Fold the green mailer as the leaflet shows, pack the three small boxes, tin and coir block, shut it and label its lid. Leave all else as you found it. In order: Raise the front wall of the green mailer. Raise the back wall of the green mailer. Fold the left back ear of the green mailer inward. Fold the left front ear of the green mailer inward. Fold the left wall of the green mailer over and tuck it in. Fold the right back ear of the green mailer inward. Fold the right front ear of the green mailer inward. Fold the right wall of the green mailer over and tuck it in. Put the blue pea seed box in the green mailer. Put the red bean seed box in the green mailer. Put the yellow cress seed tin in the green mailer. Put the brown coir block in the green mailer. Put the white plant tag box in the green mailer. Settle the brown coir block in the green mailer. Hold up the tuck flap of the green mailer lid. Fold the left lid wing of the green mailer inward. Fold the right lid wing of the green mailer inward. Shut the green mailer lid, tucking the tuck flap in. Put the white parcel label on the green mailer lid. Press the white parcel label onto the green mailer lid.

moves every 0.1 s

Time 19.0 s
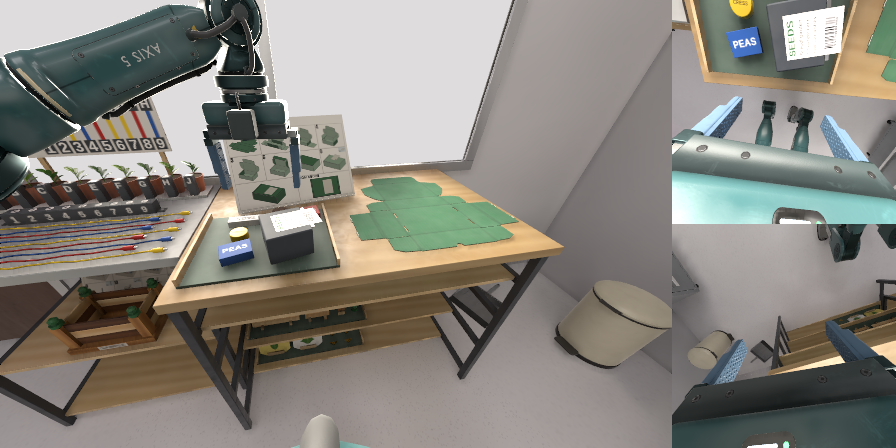C533 R622541299500600500400500494110e614490224 L465535343500600500600500506110e413509298 E497533

hold
B500499500
B500497501
B501494501
B501490502
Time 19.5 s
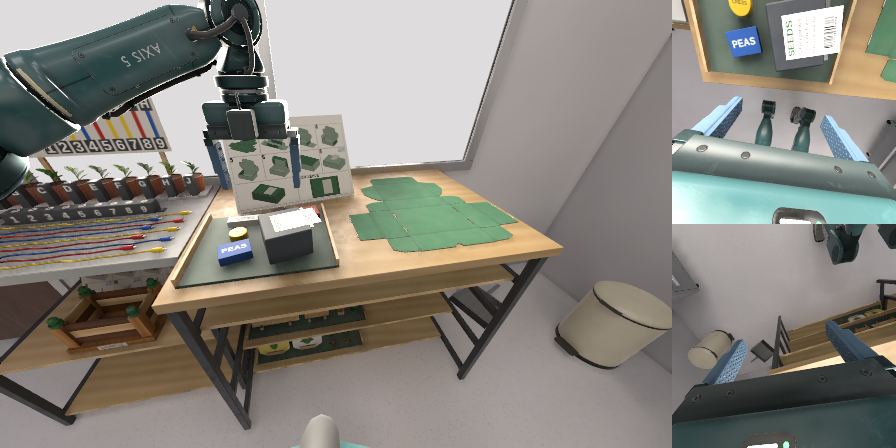C533 R622541299500600500400500494110e614490224 L465535343500600500600500506110e413509298 E497533

B502487502
B502484503
B502482503
B502479504
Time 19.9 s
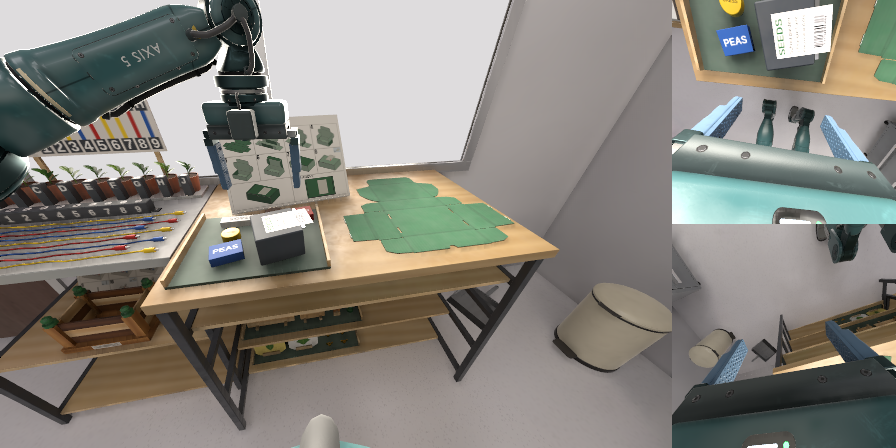C533 R622541299500600500400500494110e614490224 L465535343500600500600500506110e413509298 E497533

B503476505
B503474505
B503472505
B503469506
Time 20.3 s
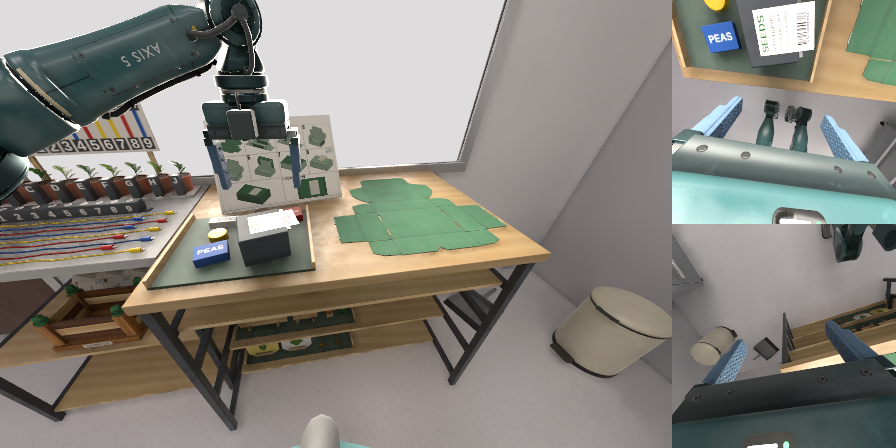C533 R622541299500600500400500494110e614490224 L465535343500600500600500506110e413509298 E497533

B504467506
B504466506
B504464507
B505463507
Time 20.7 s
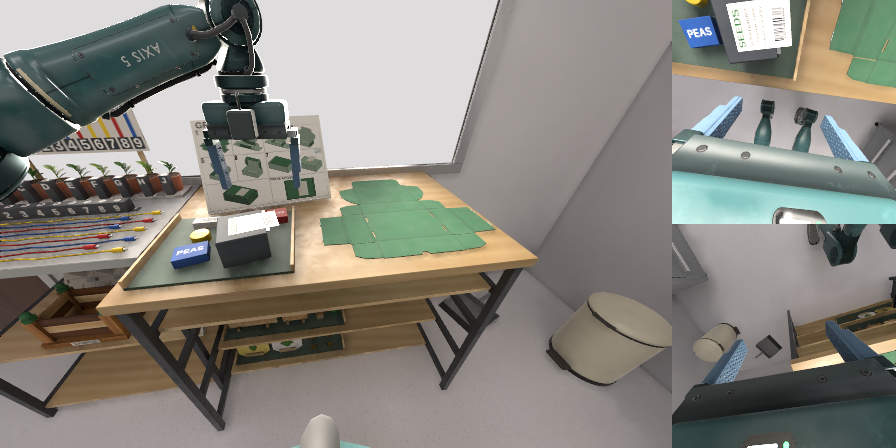C533 R622541299500600500400500494110e614490224 L465535343500600500600500506110e413509298 E497533

B505462507
B505462507
B504461507
B504461507
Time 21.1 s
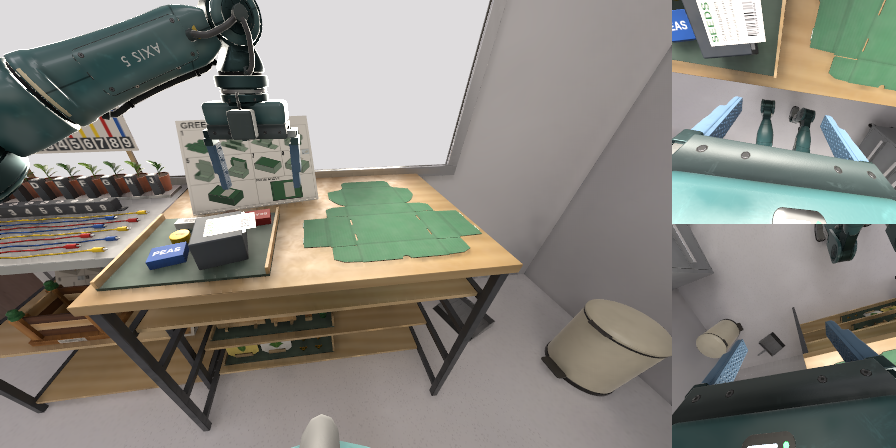C533 R622541299500600500400500494110e614490224 L465535343500600500600500506110e413509298 E497533

B505460508
B505461508
B505462507
B504463507
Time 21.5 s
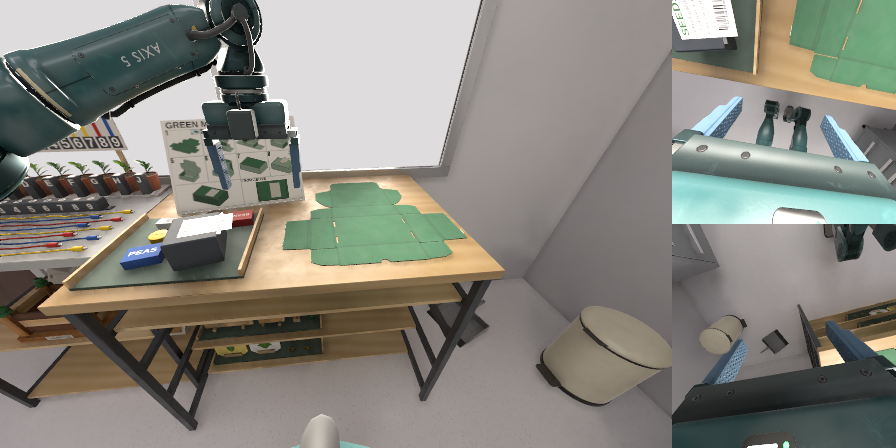C533 R622542299500600500400500494110e614490224 L465535343500600500600500506110e412509298 E497533

B504463507
B504464507
B504466506
B504468506
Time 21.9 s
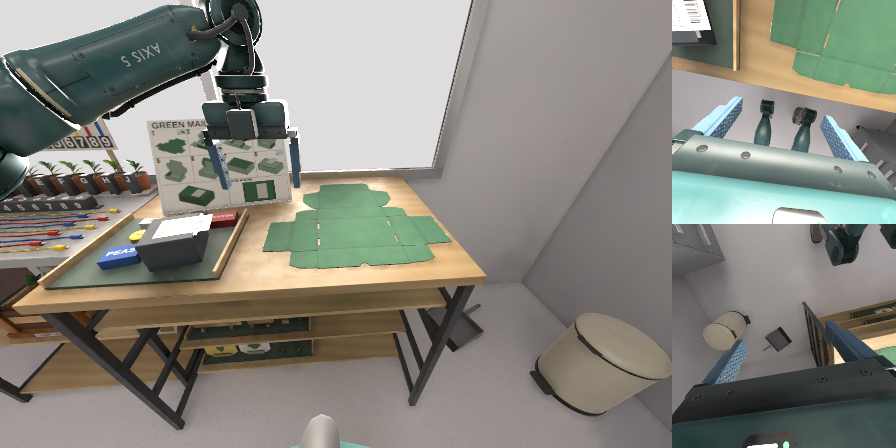C533 R622542299499600500400499494110e614490224 L465535343500600500600500506110e412509298 E497533

B504470505
B503472505
B503475505
B502477505
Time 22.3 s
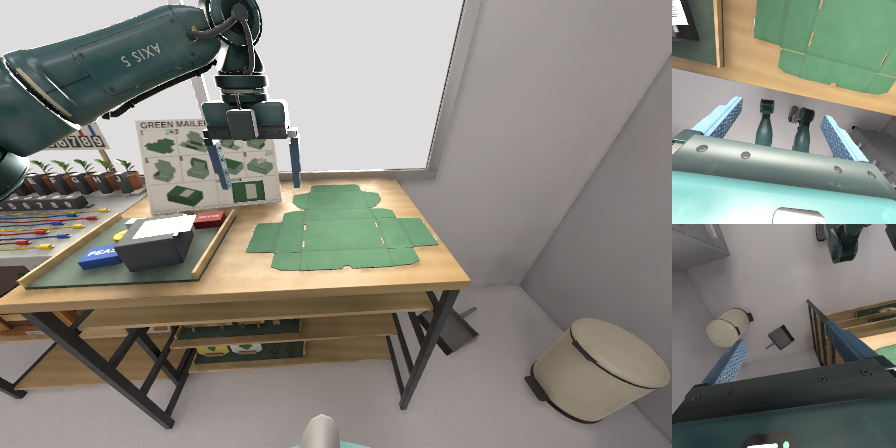C533 R622542299499600500400499494110e614490224 L465535343500600500600500506110e412509298 E497533

B502480504
B502483503
B502485502
B501488502
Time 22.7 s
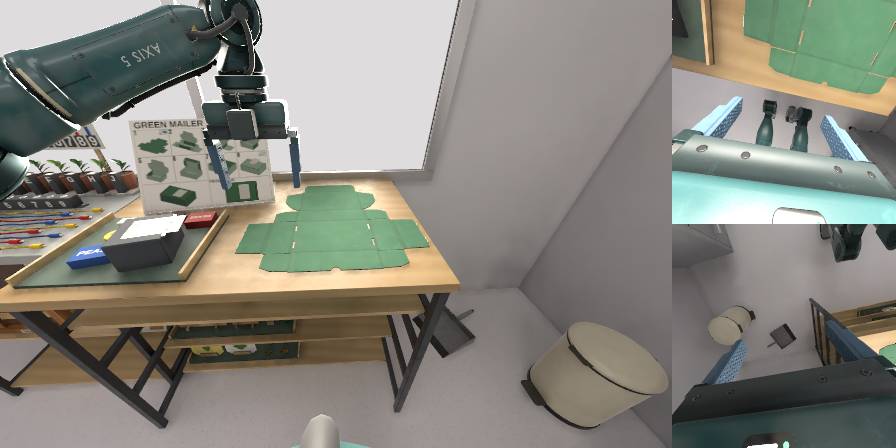C533 R622541299500600500400500494110e614490224 L465535343500600500600500506110e413509298 E497533

B501491502
B501495501
hold
hold
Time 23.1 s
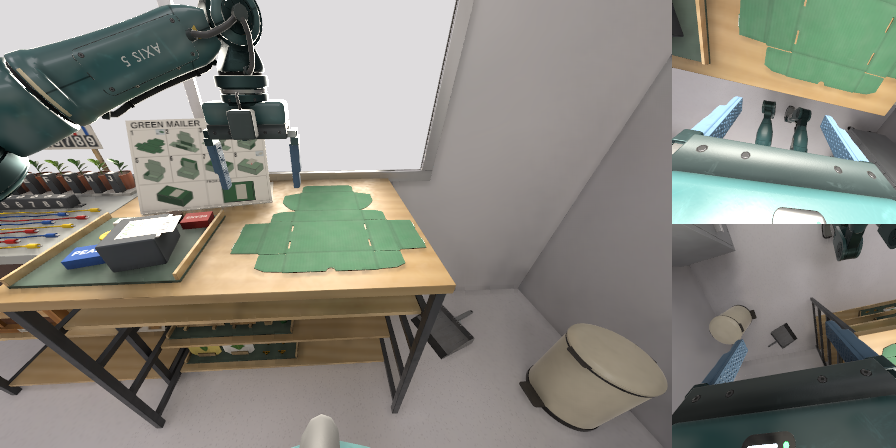C533 R622542299499600500400499494110e614490224 L465535343500600500600500506110e412509298 E497533

hold
hold
hold
E506505
E523520
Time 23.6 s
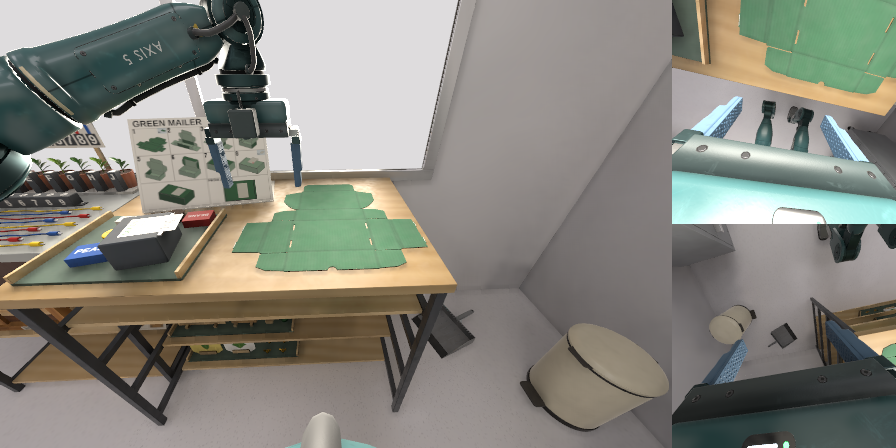C534 R623541297500600500400500495110e614490222 L467535344500600500600500505110e413509299 E498534

E541536
E546540
E534529
hold
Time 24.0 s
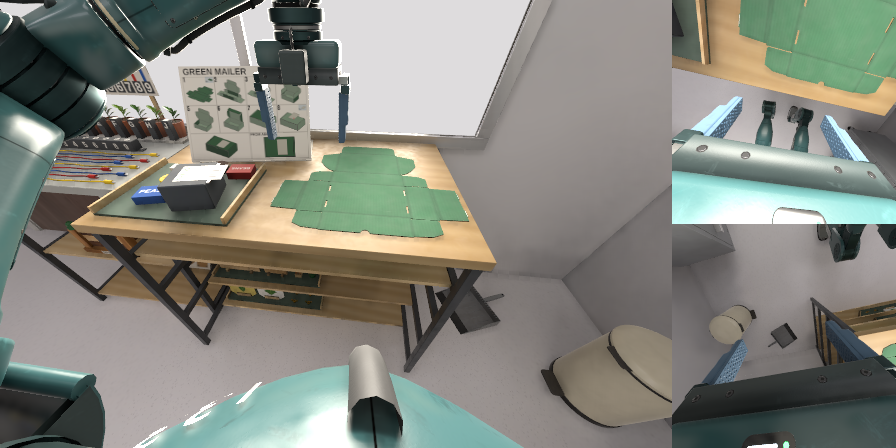C542 R632538277500600500401500512110e611487205 L486532349500600500599500488110e426506314 E507542

hold
hold
hold
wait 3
R500501500500501501500
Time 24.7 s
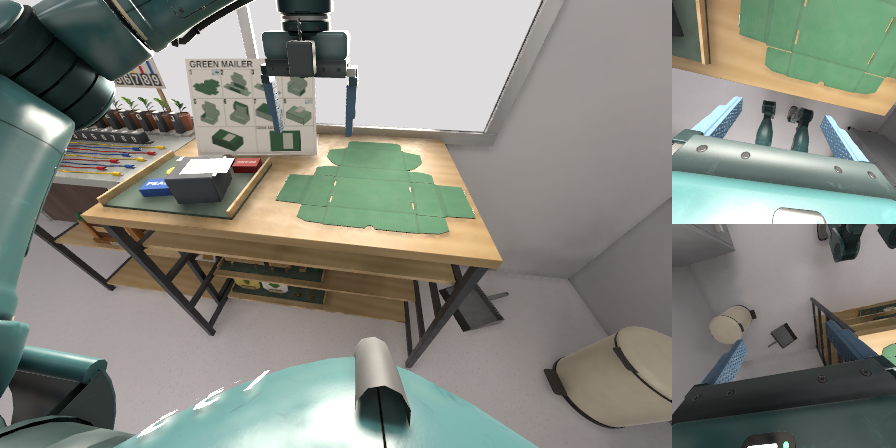C543 R633538275499600500401499514110e610487203 L488532350500600500599500487110e427506316 E508543

R499503500501503502500
R497506500502507504500e507510496
R495509501503510507500e511517494
R493513503503513510500e514522495
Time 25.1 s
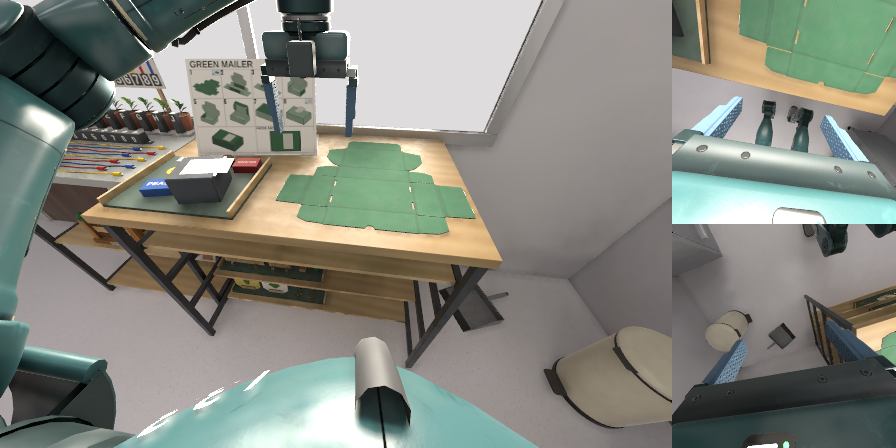C543 R631541276492600504404491525110e613491202 L488532350500600500599500487110e427506316 E508543

R490515505503515512500e515525496
R487516507502517514500e517530497
R483517510501518515500e519535500
R480518515500518517500e521541504
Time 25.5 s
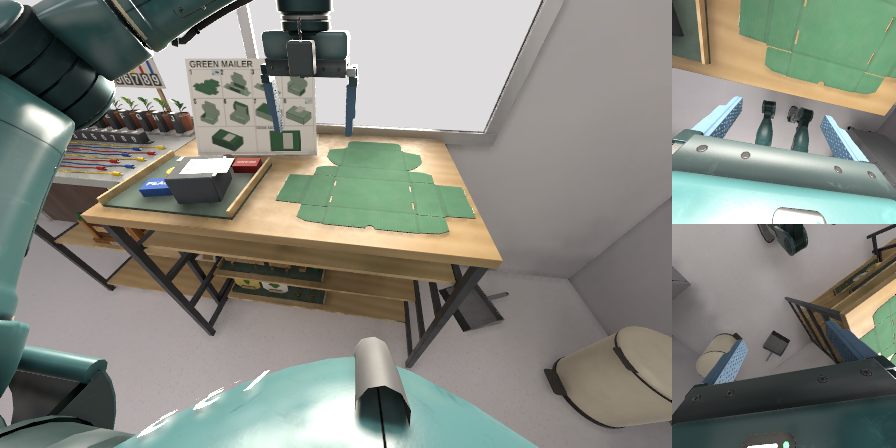C543 R624548280472595511418471548110e620504201 L488532350500600500599500487110e427506316 E508543

R479518520500516517500e521544510
R479517525499513515500e520544518
R481516530500508512500e518542526
R484516536502503507500e515539530
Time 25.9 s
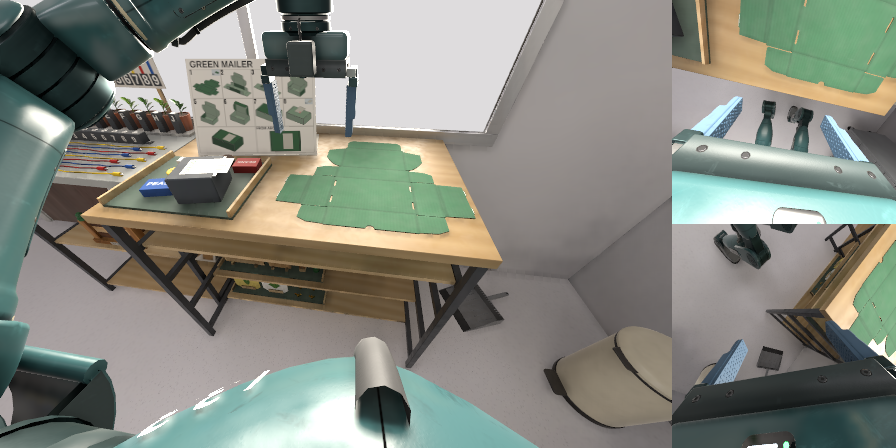C543 R616556291455588517434455561110e629523208 L488532350500600500599500487110e427506316 E508543

R487515540504498502500e513533537
R488512544505494497500
R489509547507492492500
R489507549508490489500e502512546 Le500500500
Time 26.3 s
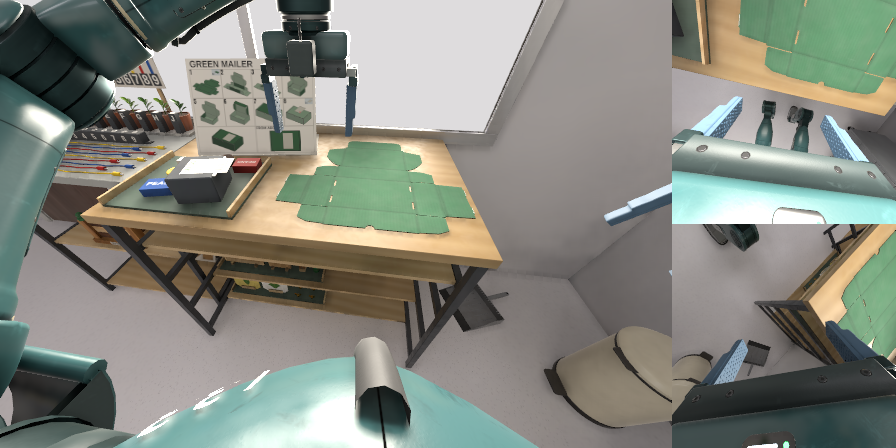C543 R610561311459589520426455550110e633535226 L488532350500600500599500487110e427506316 E508543

R488502549508489486500e499503547
R486496549508488483500e495495547 Le499499499
R485493546507488483500e491491545
R487488541507489483500e490488540
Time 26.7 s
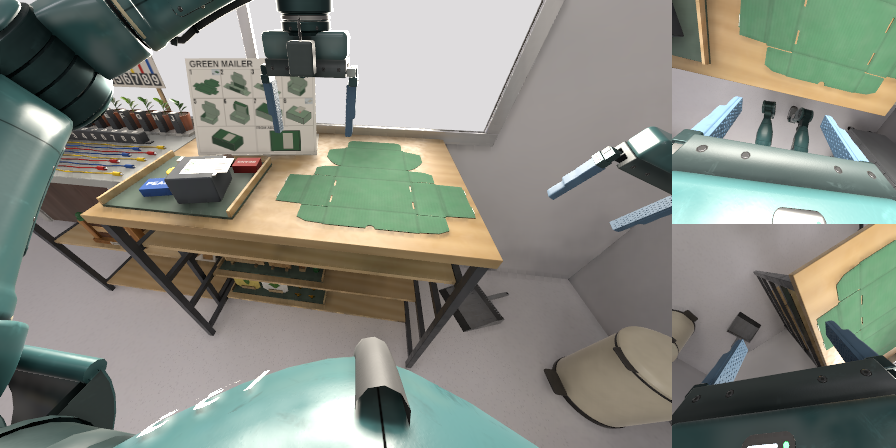C543 R604559331477595524410471532110e631534247 L488532350500600500599500487110e427506315 E508543

R488486536507490482500e489485535
R489485531507491483500e489484529
R490484527506493485500e489484524
R492485521504495487500e490486519
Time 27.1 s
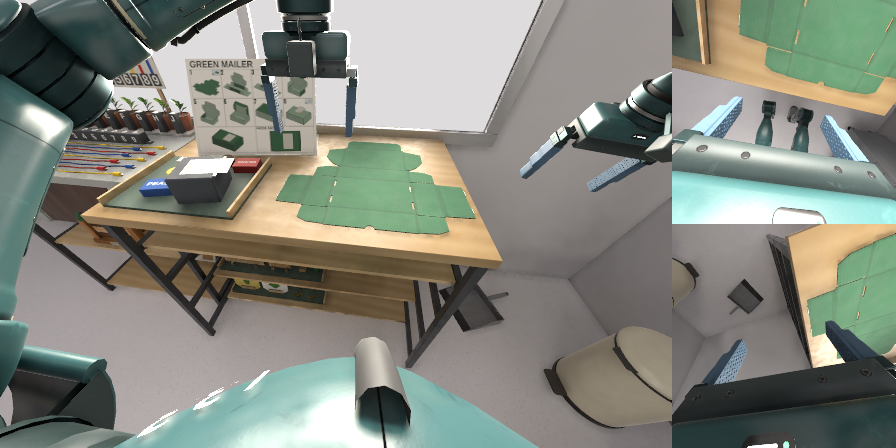C543 R599552344497595531402491518110e626528260 L488532350500600500599500487110e427506315 E508543

R494488516503496490500e492488513
R496491510503497493500e495491507
R498495505502498496500
hold
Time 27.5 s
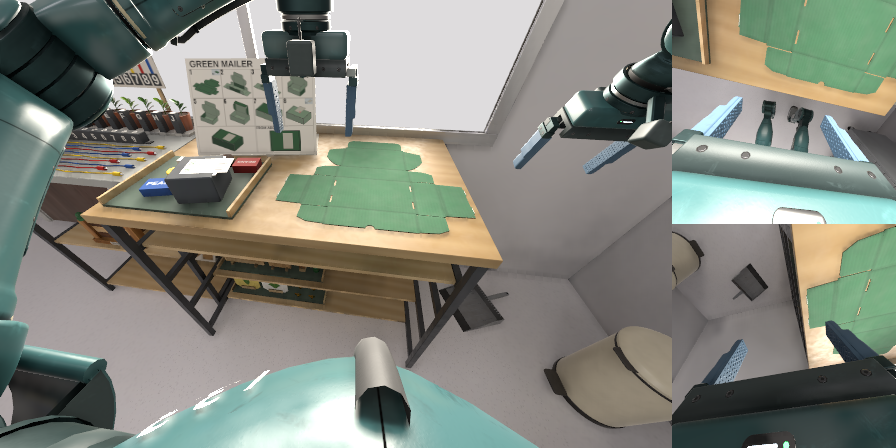C543 R598549348505594534401500514110e623523265 L488532350500600500599500487110e427506315 E508543

hold
R495506513502500500485 L497510517505500499485e496497498
R489511526504500500470 L494521533509500499470e493494496
R487514532505501499500 L492525541511500499500e492500498
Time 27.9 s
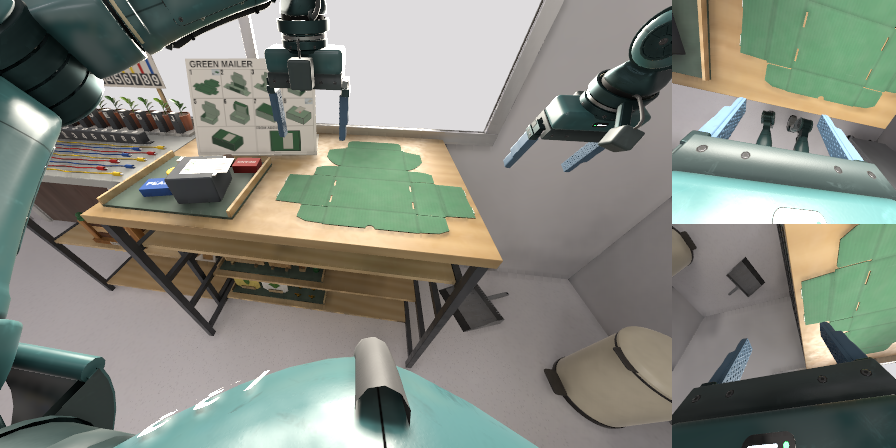C543 R595552355505593537401500514091e622524268 L486538359501600509599500487096e426504314 E508543

R488514531505501499469 L492524540512500498465e493508502
R488514530505500499500 L493525539512501498500
R488515530505500499472 L493526539511501498468
R488515529506500499500 L493526539511500498500
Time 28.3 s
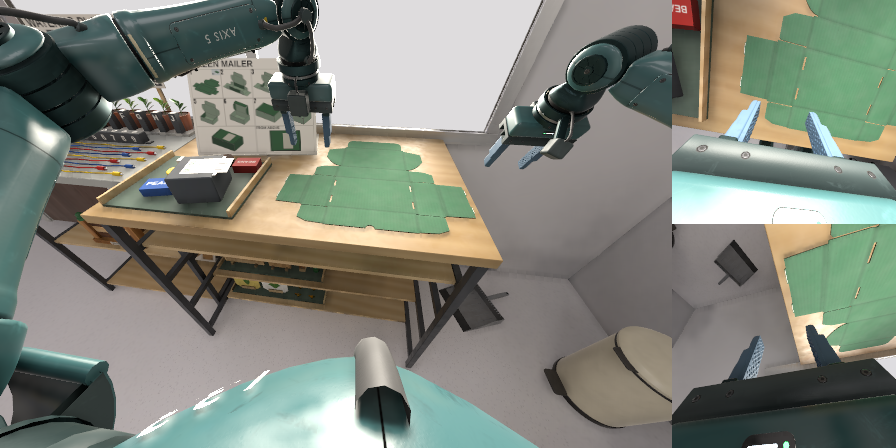C543 R589558368507590544401500515055e616526276 L483549376504597525599500486060e424509316 E508543

R488516528506500499475 L493527538512500498471
R489517528505500500500 L494527537512500498500
R489519528505500500478 L494528536512500498474
R489519528506500499500 L494529535512500498500
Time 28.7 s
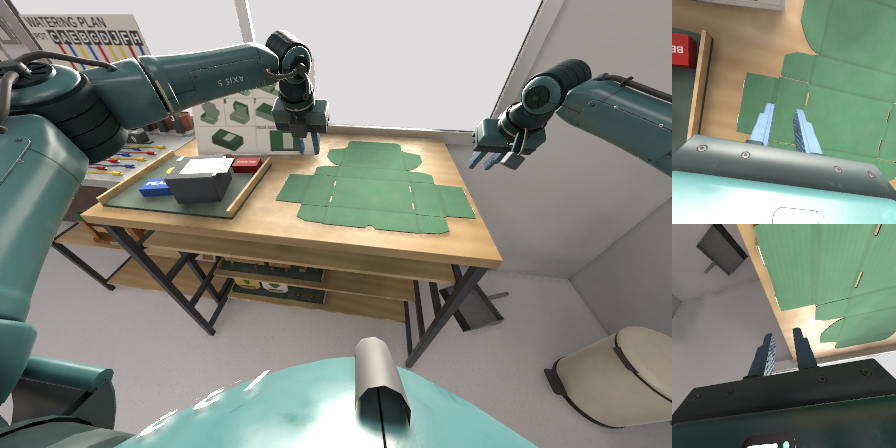C543 R584566381507586550401499515022e610530283 L480561392506591541599500486024e423516318 E508543

R489519527506500499482 L494529535512500498479
R489519527505500499500e483507516 L494529535511500498500
R489520526505501499489e483508515 L495529534511501499489
R492521520504501499500e487510511 L496529527509501499500
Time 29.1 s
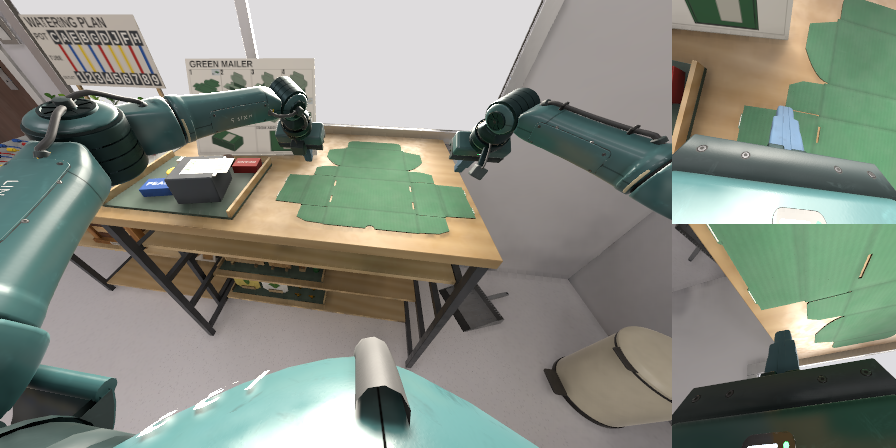C543 R579575392509582556401500515000e603534290 L478574407508583555599501485000e424525320 E508543

R496523514503500500500e491509507 L498527518506500499500
R499524509e494511504 L500526510
R500521505 L501522505
R500515502 L500516502
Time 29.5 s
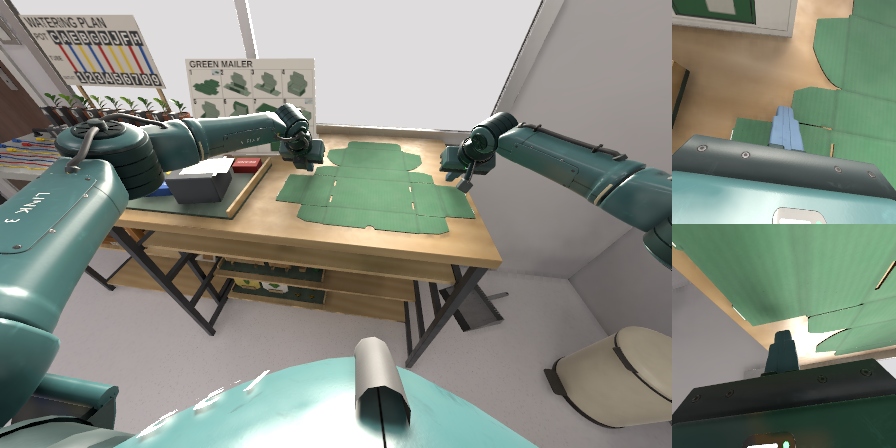C543 R579584395508581558401499515000e600538292 L477584411508581558599500485000e426531321 E508543

R500509500 L500509500
R500506500 L501506500
R500506500 L501505500
L500503500
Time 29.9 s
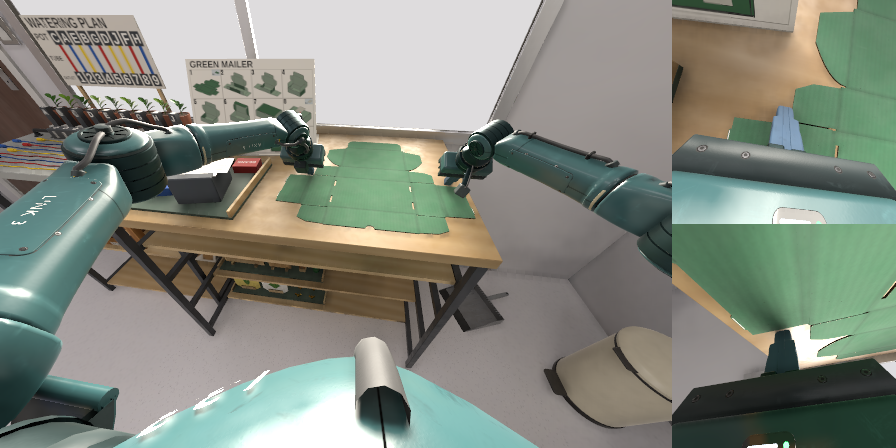C543 R579587396508581558401499515000e600540293 L477586411508581558599500485000e426533321 E508543

hold
R500501500 L500503500
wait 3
R500502500
R500504500
hold
hold
R500502498 L500502497
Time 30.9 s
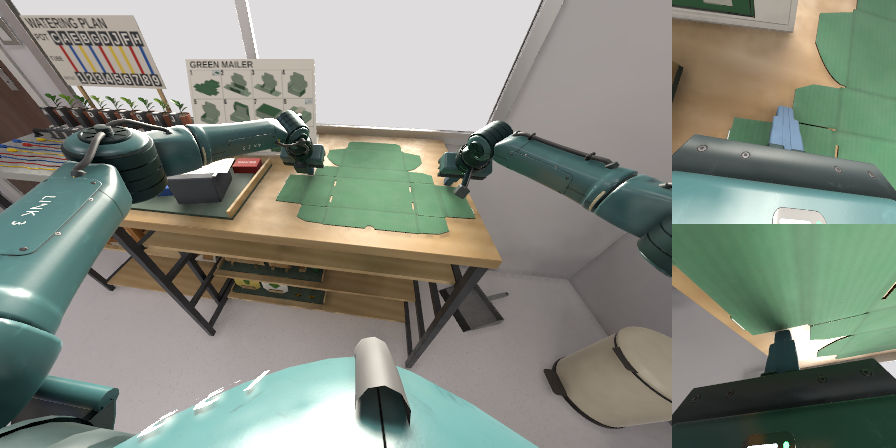C543 R579587396508581559401499515000e600540293 L477586411508581559599500485000e426533321 E508543

R499501494 L499500493
R499500485 L499500485
R499500476 L498500476
R499500470 L499500470
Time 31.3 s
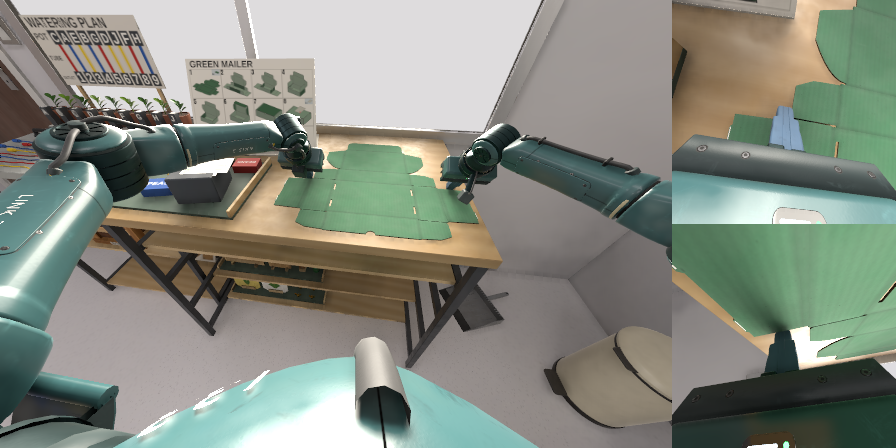C543 R578587388508581558401499515000e605540289 L477586403508581559599500485000e421531320 E508543

R499500465e525496477 L499501465
R499500462 L499501461
R499500460 L498501459e478491490
R499500459500500500500 L498501459
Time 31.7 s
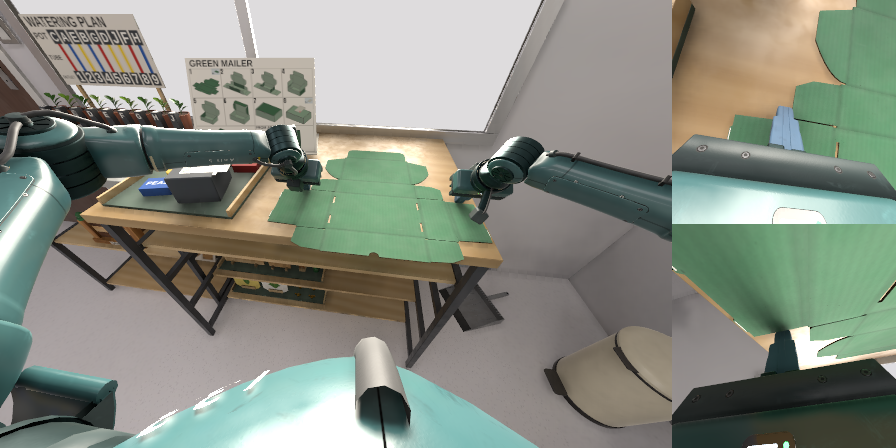C543 R578586371508581558401499515000e615539278 L476585386508580559599500485000e410528316 E508543

R499501459 L499500459
R499501462 L499501461
R499501465 L499501465
R499501470 L499501470
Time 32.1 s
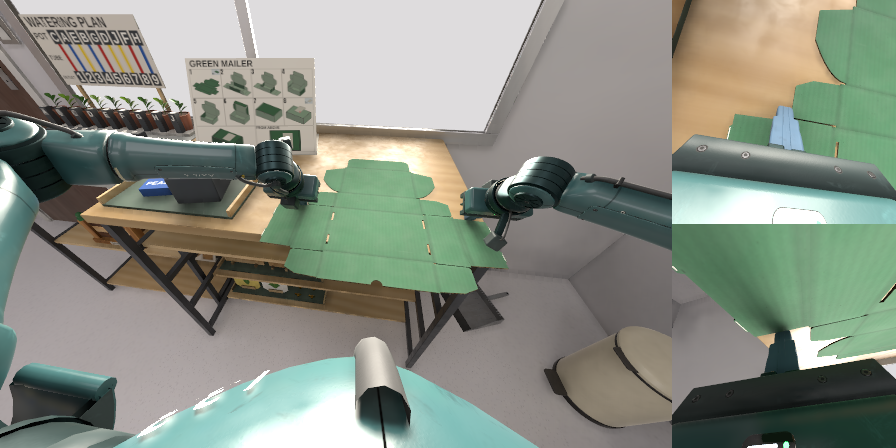C543 R578587355508581558401499515000e623539267 L476585370508580559599500485000e403527312 E508543

R499500477 L499500476
R499501487 L500501486
R500501496
hold
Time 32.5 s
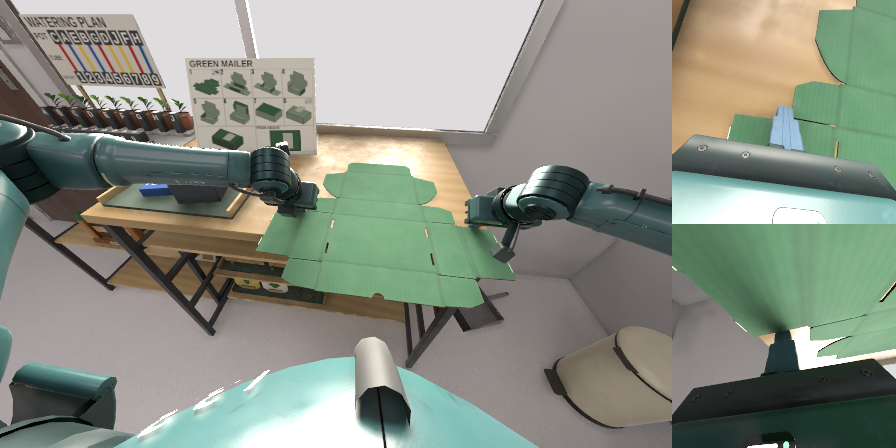C543 R577587350508581558401499515000e625539263 L476586365508581558599500485000e401527311 E508543

hold
hold
R500492499499501501500e500492501 L502491500499499499500
R500484497498502503500 L506483499497496498514
R499481490495506512500 L518479496491488496500
